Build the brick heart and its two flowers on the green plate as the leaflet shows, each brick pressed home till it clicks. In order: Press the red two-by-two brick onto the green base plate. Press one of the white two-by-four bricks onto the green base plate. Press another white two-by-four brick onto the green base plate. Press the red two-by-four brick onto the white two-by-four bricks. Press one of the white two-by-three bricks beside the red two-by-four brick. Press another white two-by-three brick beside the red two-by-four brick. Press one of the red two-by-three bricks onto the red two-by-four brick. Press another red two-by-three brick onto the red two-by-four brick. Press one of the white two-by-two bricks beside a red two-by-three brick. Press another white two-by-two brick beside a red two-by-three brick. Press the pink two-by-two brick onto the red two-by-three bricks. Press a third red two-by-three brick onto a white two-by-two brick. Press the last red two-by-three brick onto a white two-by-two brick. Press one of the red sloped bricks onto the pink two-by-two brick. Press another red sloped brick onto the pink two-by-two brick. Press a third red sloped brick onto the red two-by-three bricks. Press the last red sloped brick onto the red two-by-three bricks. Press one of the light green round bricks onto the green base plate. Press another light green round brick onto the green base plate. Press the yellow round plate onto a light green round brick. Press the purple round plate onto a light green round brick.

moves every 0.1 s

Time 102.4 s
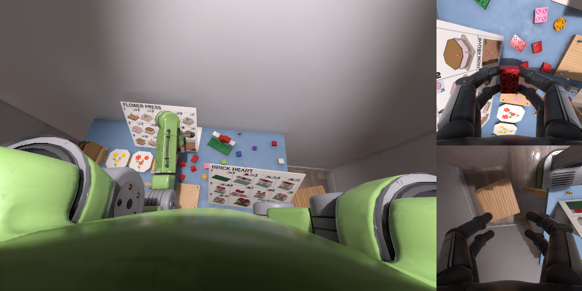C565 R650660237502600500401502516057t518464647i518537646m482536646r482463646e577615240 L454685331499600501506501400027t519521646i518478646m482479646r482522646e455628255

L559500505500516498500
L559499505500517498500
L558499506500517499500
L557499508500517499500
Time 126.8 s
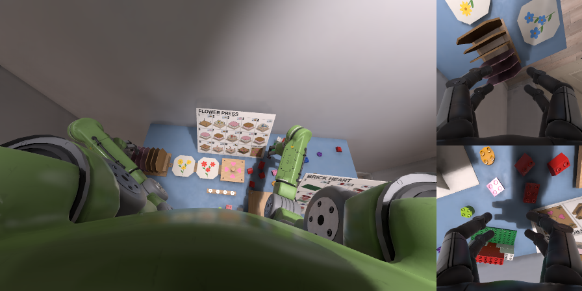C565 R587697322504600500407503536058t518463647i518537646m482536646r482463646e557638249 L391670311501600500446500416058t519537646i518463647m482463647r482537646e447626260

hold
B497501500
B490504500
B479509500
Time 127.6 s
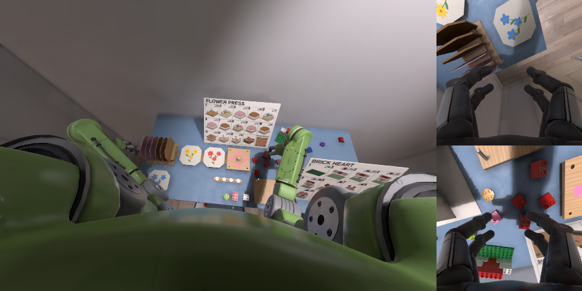C565 R586697321503600500407503536058t518463647i518537646m482536646r482463646e558638251 L391669310501600500446500416058t519537646i518463647m482463647r482537646e448626262

B441524500
B441525500
B443524500
B447522501
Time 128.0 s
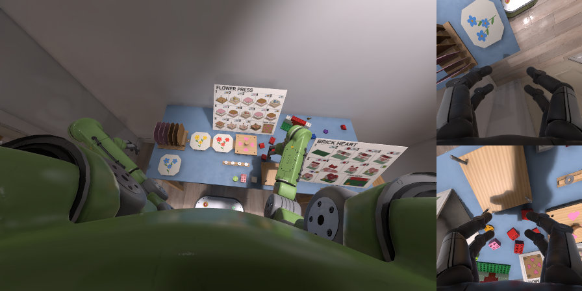C565 R587697322504600500407503536058t518463647i518537646m482536646r482463646e560638253 L392670311501600500446501416058t519537646i518463647m482463647r482537646e449626263

B452520501
B459517500
B468513500
B480509500
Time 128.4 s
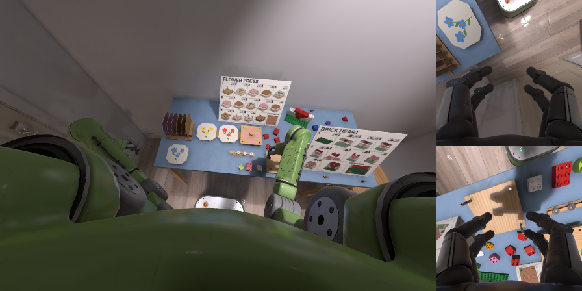C565 R587697323504600501407503536058t518463647i518537646m482536646r482463646e559638252 L392670312501600501446501416058t519537646i518463647m482463647r482537646e448626263

B491504500
hold
hold
hold
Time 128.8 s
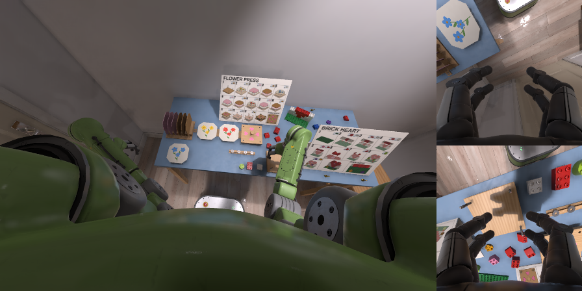C565 R586698321504600500407503536058t518463647i518537646m482536646r482463646e557638249 L391670311501600500446500416058t519537646i518463647m482463647r482537646e446626259

hold
hold
R495498496500494500500t500502500i500498500m500499500r500501500
R493500497500486500500t500505500i500495500m500495500r500505500
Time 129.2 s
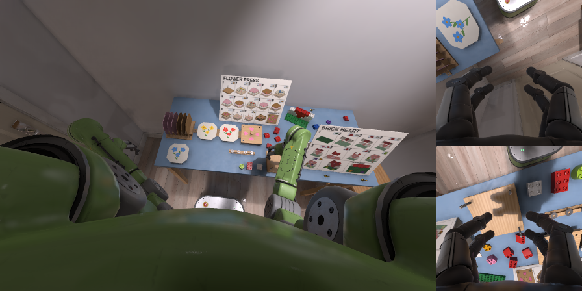C565 R586697322504600500405503530056t518464647i518536646m482536646r482464646e558638249 L391670311501600500446501416058t519537646i518463647m482463647r482537646e447626260

R490502496500479500500t500501500i500499500m500499500r500501500
R487503495500474500500t500507499i500490499m500490499r500510499
R485504495500471500500t500502500i500498500m500498500r500502500
R484504493500469500500t500506499i500491499m500492499r500508499
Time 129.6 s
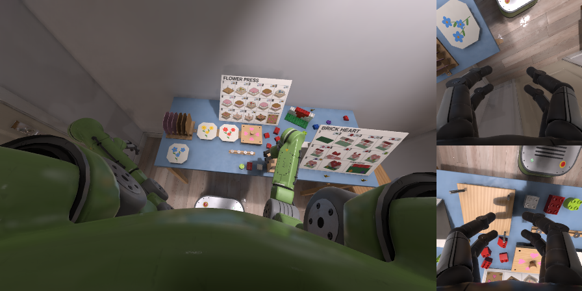C565 R579699319503600501401504490044t518469646i518530646m482530646r482470646e555637245 L391670311501600500446500416058t519537646i518463647m482463647r482537646e447626260

R484504493500469501500t500499501i500502501m500502501r500498501
R484505493500469501500
R485507493500469501500
R486508493500469501500t500499500i500502500
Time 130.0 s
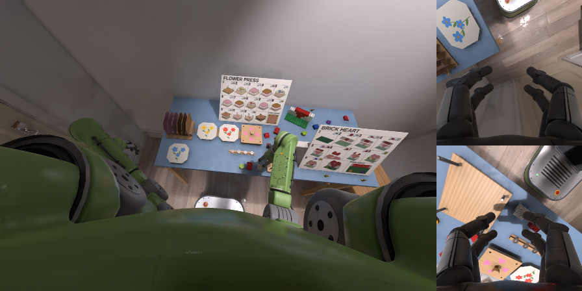C565 R573701316502600502413503450046t518469647i518531647m482531647r482469647e554637242 L391670311501600500446500416058t519537646i518463647m482463647r482537646e447626260

R486508494500469501500
R486507494500469500500
R485506494500470500500
R485505494500470501500
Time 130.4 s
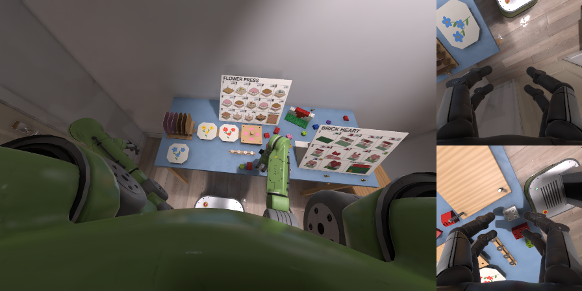C565 R566705313500600502451502413047t518468647i518532647m482531647r482468647e553637238 L391670311501600500446500416058t519537646i518463647m482463647r482537646e447626260

R487505495500473501500
R490505495500477500500
R494505496501483500500
R496504497501488500500
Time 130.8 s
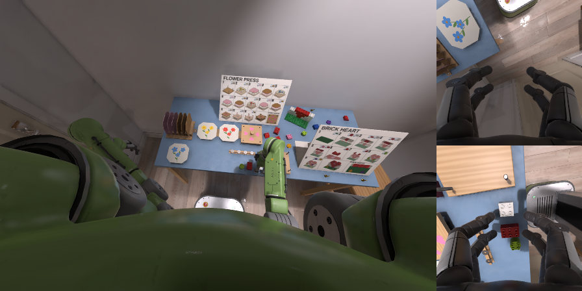C565 R562707311499600502480502402047t518468647i518532647m482531647r482468647e553637236 L391670311501600500446500416058t519537646i518463647m482463647r482537646e447626260

R498502498500494500500
hold
R501499500500500501500
hold
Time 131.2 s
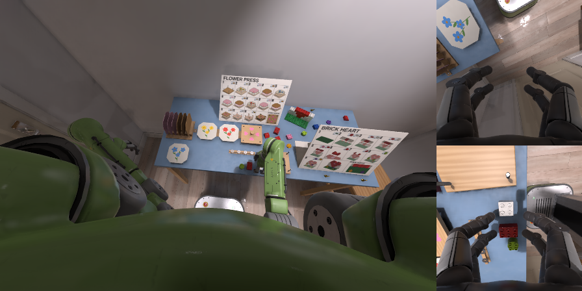C565 R562707311499600502484502401047t518468647i518532647m482531647r482468647e553637236 L391670311501600500446500416058t519537646i518463647m482463647r482537646e447626260

hold
R500500499
hold
R501503501
R503508503501500499500
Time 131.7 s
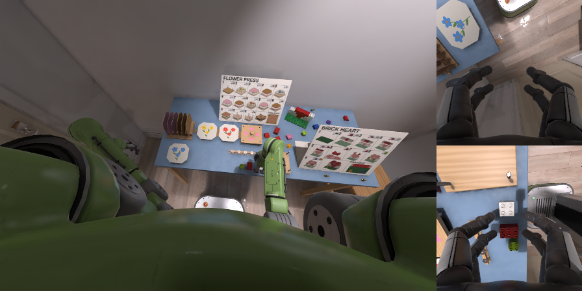C565 R562709311499600502484502401047t518468647i518532647m482531647r482468647e553637236 L391670311501600500446500416058t519537646i518463647m482463647r482537646e447626260

R503514504
R502519501
R501518500
R500514499
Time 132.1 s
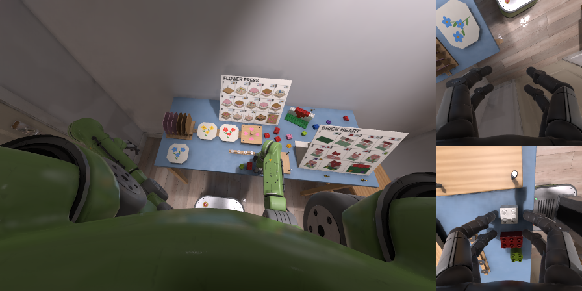C565 R563716312500600502484502401048t518468647i518532647m482531647r482468647e554638238 L391670311501600500446500416058t519537646i518463647m482463647r482537646e447626260

R500508499
hold
hold
R500500499
hold
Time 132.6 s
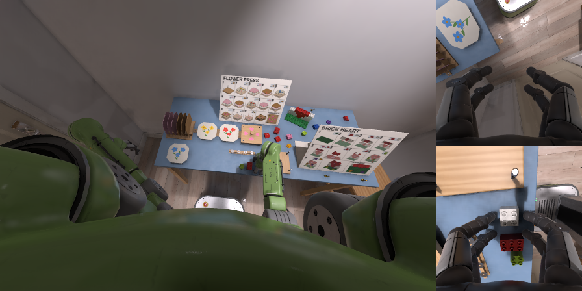C565 R563718312500600503484503401048t518468647i518532647m482531647r482468647e554639238 L391670311501600500446500416058t519537646i518463647m482463647r482537646e447626260

Rt500506500i500494500m500494500r500506500
R500501499t500512500i500488500m500489500r500511500
R500502498t500513500i500488500m500488500r500512500
Rt500512500i500487500m500488500r500512500
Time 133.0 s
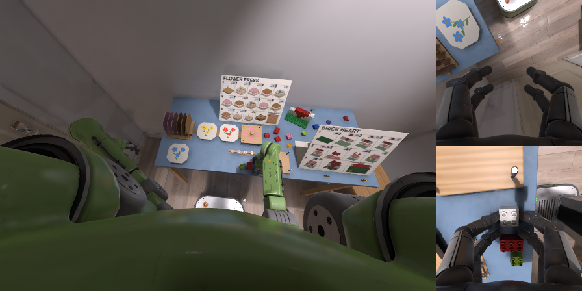C565 R563718312500600503484503401029t518478647i518523647m482522647r482477647e554639238 L391670311501600500446500416058t519537646i518463647m482463647r482537646e447626260

Rt500502499i500498499m500499499r500501499
Rt500505497i500492497m500497498r500503498
R500494499t500508496i500487495m500493497r500507497
R500482500t500510496i500485494m500490496r500510496
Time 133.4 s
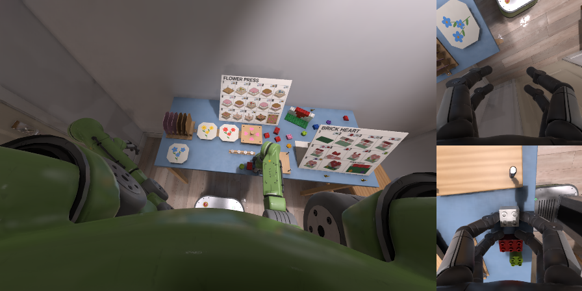C565 R563717312500600503484503401027t518479647i518522647m482516645r482484645e554639238 L391670311501600500446500416058t519537646i518463647m482463647r482537646e447626260

R502470503i500486495
R506461511499502500500t500511496i500485495m500495498
R509457515499504500500t500511497m500498500r500502500
R509458516500504501500
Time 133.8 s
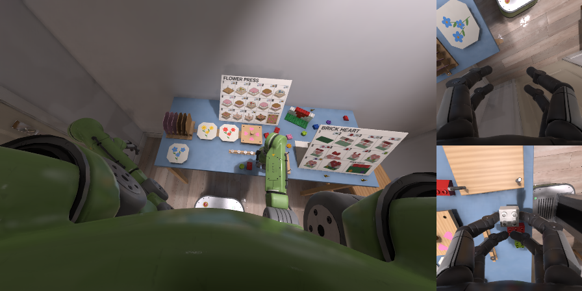C565 R565702316500600503481503402026t518480646i518522646m482508642r482491642e554636241 L391670311501600500446500416058t519537646i518463647m482463647r482537646e447626260

R508465515500504500500
R508474514499503500500
R506484510499502500500
R503493504
